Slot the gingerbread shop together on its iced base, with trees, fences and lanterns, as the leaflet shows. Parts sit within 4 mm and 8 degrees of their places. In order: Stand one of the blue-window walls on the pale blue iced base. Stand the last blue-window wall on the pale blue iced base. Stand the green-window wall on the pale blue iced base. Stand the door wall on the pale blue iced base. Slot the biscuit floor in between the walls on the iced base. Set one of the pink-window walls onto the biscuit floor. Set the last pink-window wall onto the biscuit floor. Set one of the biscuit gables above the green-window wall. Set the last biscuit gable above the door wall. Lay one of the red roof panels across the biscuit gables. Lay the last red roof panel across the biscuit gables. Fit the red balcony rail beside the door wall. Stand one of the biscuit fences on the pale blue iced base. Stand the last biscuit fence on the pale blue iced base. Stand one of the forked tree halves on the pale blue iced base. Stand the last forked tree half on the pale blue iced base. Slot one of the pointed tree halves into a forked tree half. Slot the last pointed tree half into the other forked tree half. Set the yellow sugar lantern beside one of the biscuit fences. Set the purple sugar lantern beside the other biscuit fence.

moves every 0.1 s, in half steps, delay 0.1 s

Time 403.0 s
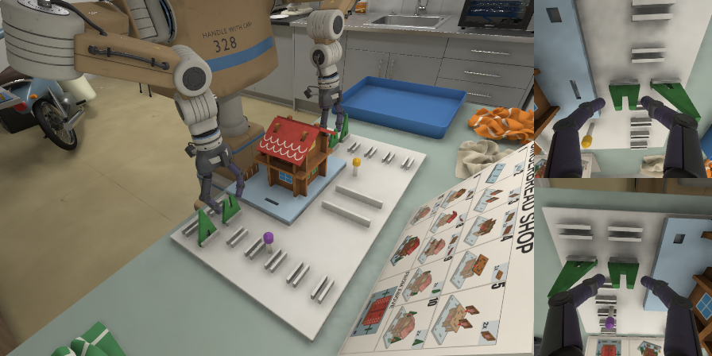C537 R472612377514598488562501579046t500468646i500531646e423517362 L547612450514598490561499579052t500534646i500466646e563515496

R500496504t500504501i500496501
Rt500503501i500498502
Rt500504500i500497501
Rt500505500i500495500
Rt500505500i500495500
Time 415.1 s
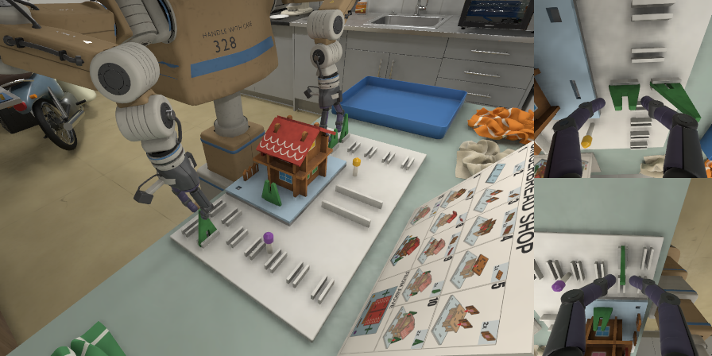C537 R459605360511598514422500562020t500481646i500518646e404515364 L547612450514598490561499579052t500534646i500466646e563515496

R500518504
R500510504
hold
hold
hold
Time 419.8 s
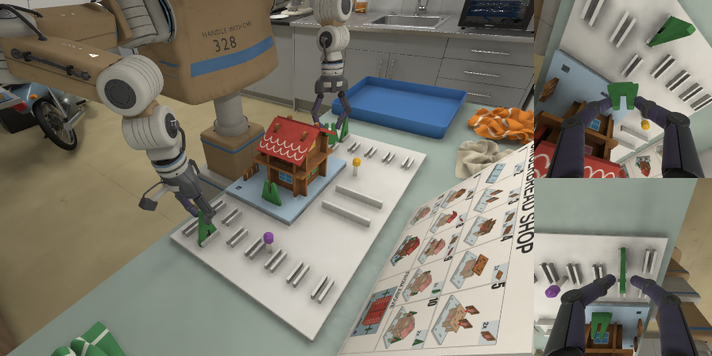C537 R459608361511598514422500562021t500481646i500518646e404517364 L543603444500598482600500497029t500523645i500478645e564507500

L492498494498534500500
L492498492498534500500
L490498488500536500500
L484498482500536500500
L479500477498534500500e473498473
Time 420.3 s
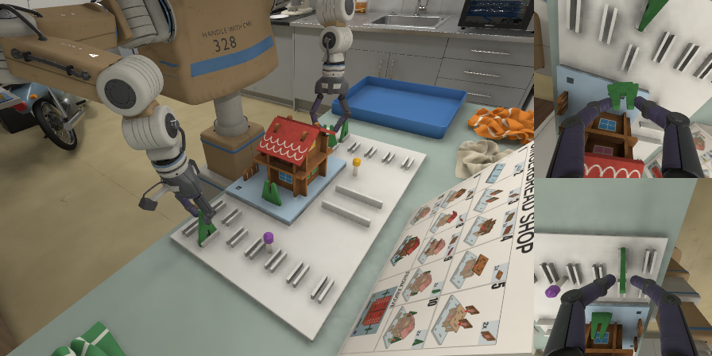C537 R459608361511598514422500562021t500481646i500518646e404517364 L540603442494598483594500466029t500523645i500478645e562507498

L475502471498534500500
L475504471500532500500
L479504475500528500500
L486510484498518500500
L490510492498510500500
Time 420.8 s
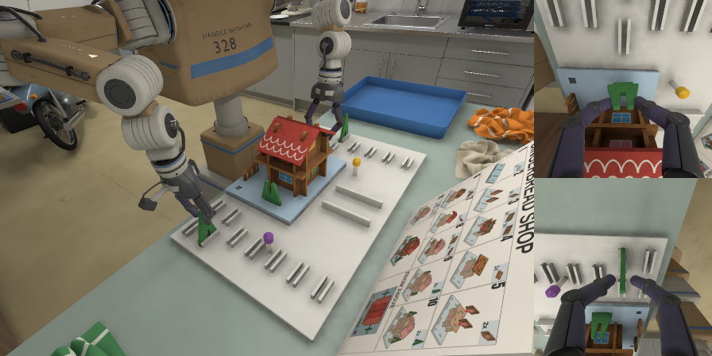C537 R459608361511598514422500562021t500481646i500518646e404518364 L535604434489598485581500441029t500523645i500478645e556507491

L496510498
L498506502
L500502504
hold
L500498504
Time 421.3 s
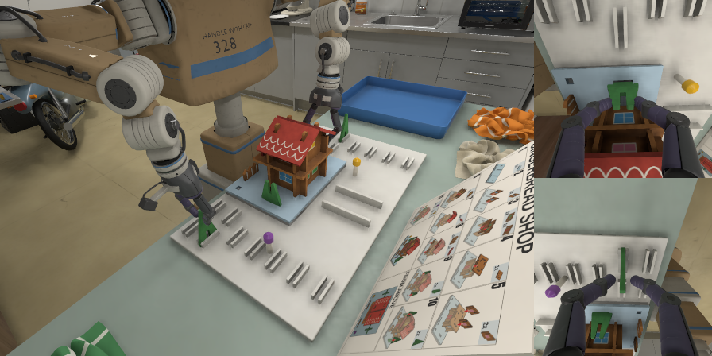C537 R459608361511598514422500562021t500481646i500518646e404518364 L534607434489598485579500439029t500523645i500478645e555509490

hold
L500498504500502500500
hold
hold
L498496502
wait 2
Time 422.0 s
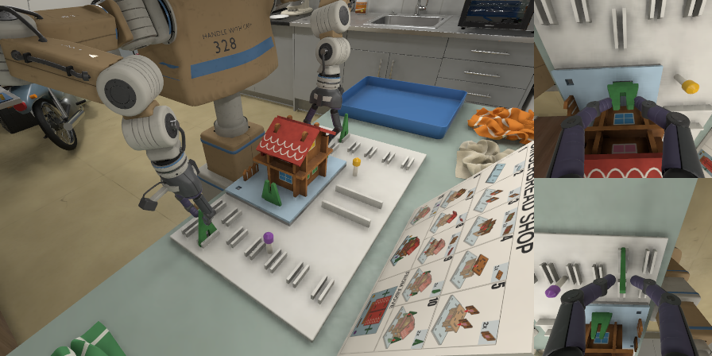C537 R459608361511598514422500562021t500481646i500518646e404518364 L534607434489598485579500438029t500523645i500478645e555509490

L500500504
L500500504500500498500
L498500504
hold
hold
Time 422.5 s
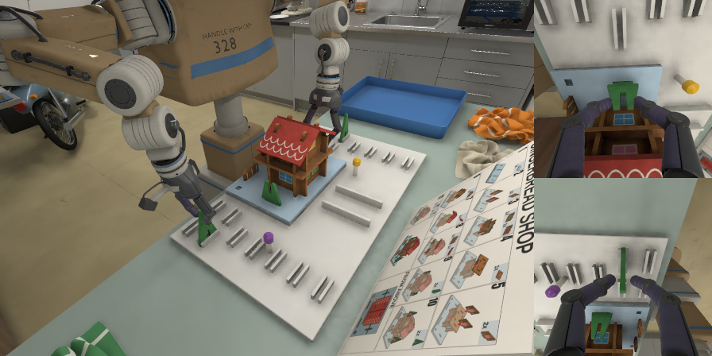C537 R459608361511598514422500562021t500481646i500518646e404518364 L534607434490598485579499438029t500523645i500478645e555509490

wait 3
L500498502
hold
L500500504500498500500
L500500504
hold
L500500502
hold
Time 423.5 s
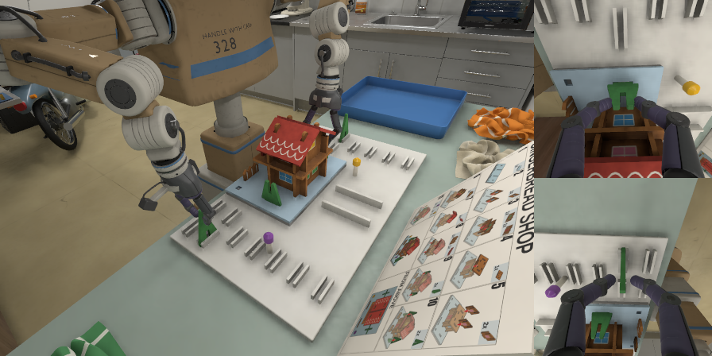C537 R459608361511598514422500562021t500481646i500518646e404518364 L534608434490598486579499439029t500523645i500478645e555510489

L498500504
L498500504
L500500504
hold
hold
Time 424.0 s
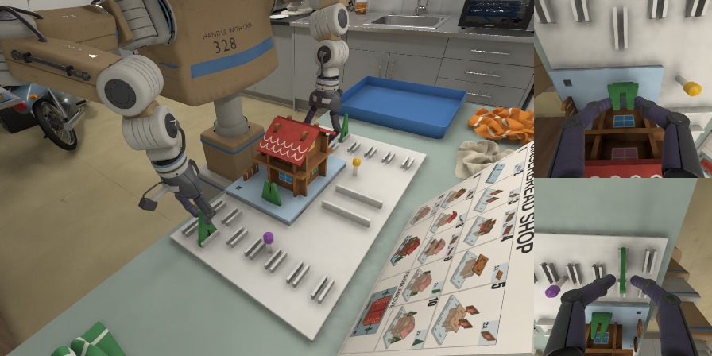C537 R459608361511598514422500562021t500481646i500518646e404518364 L534608434490598486579499439029t500523645i500478645e555510489

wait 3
L498500502
L498502502
L498504502
L500504504
L500502504
L500502504
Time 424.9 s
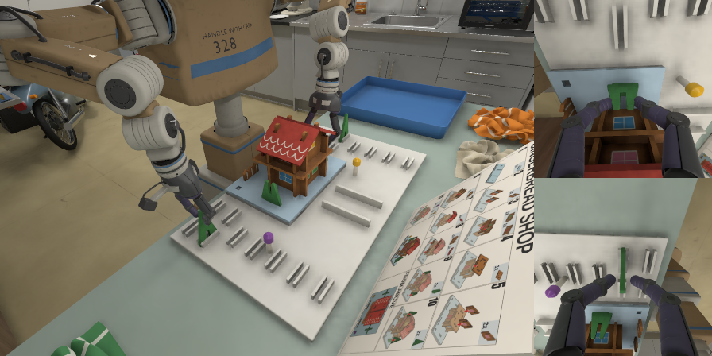C537 R459608361511598514422500562021t500481646i500518646e404518364 L534610433490598486579499439029t500523645i500478645e555511489

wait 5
Lt500489496i500518494
Lt500499500i500501500
L500500504t500502500i500498500
Lt500504500i500496500
Lt500509500i500491500
Lt500510500i500489500
Lt500507501i500492501
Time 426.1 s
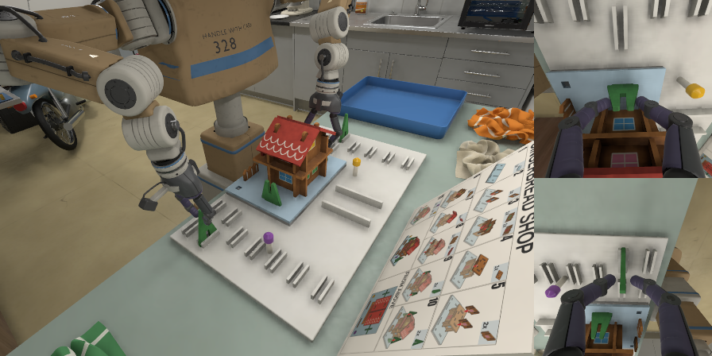C537 R459608361511598514422500562021t500481646i500518646e404518364 L534610434490598486579499439043t500530645i500471646e555511489

L498496502t500502501i500496501
hold
hold
hold
L502486508
L506472514t500499500i500501500
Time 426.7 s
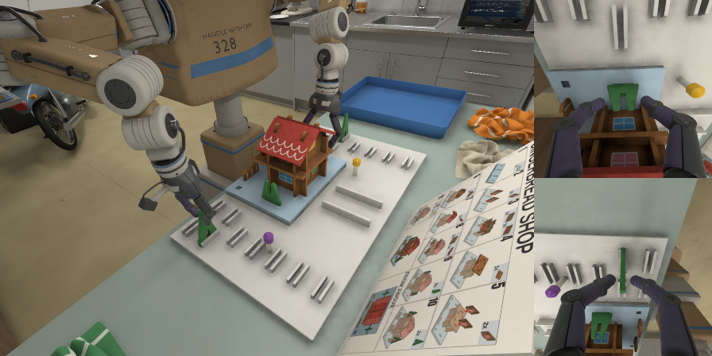C537 R459608361511598514422500562021t500481646i500518646e404518364 L534610433490598486579499439053t500534646i500465647e555511489

L517458526t500495499i500506499
L527454539t500496500i500505500
L540464555t500493498i500510498
L550474569t500496500i500504500
L556484576t500496499i500505499e542478565
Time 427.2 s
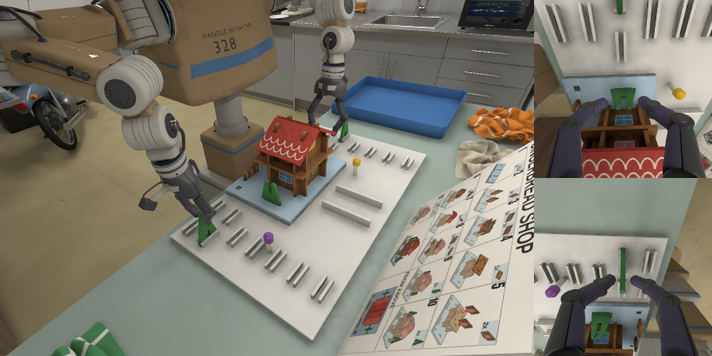C537 R459608361511598514422500562021t500481646i500518646e404518364 L541601442490598485579499439040t500528645i500473646e563503501

L558490578t500491498i500513497
L556494578502502500500t500499500i500502500
L550500571t500493499i500510498
L542508559t500500502i500499503
L533516547t500498501i500501502
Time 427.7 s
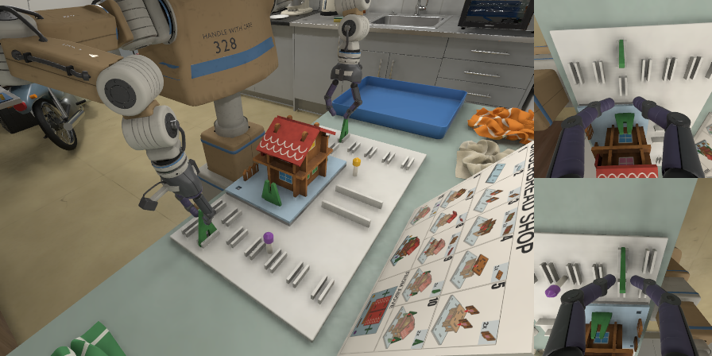C537 R459608361511598514422500562021t500481646i500518646e404518364 L555600461490598485579499438024t500521644i500481644e572500517

L525522535t500501501i500497502
L517522524t500495499i500508498e514528514
L508520514t500498500i500501500
L504520508t500496499i500507498
L500516504t500501501i500497501
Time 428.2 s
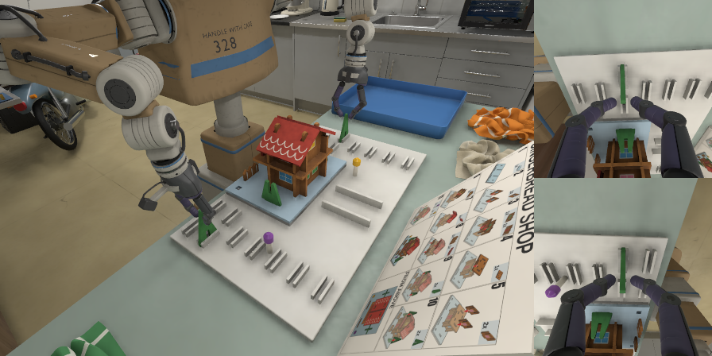C537 R459608361511598514422500562021t500481646i500518646e404518364 L560605467490598486579500438018t500518645i500484646e576506522

L498512502
L498510502
L500506502
L500502502
hold
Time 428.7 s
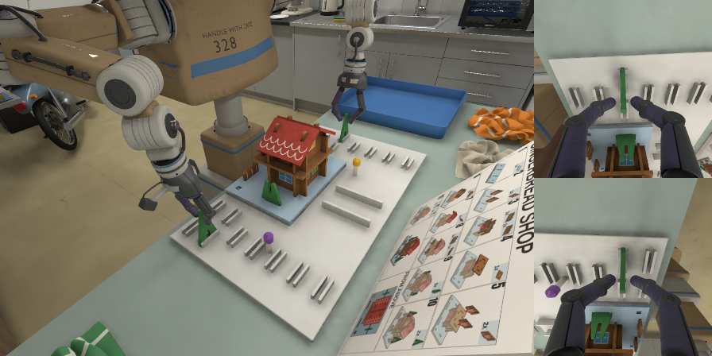C537 R459608361511598514422500562021t500481646i500518646e404518364 L560609467490598486579499438021t500519646i500482646e576507521

hold
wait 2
R500494504t500502499i500496499 L500494504t500498499i500503499
R502492506t500506498i500491497 L500490506t500494498i500508497
R502492506t500502499i500497499 L500490506t500497499i500503499
R502492504t500506498i500491497 L498492504t500493498i500510497
